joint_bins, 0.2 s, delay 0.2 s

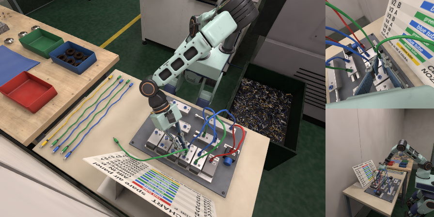R joints -39 49 -53 110 95 76 -134, 558 174 964, 24 67 -71, 94 -34 0, 11. Torso joints 380. Base. Camera 860 223 1651, -51 -25 -82, -49 87 4

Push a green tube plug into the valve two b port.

130 129 130 128 130 130 126 0 128 128 128 128
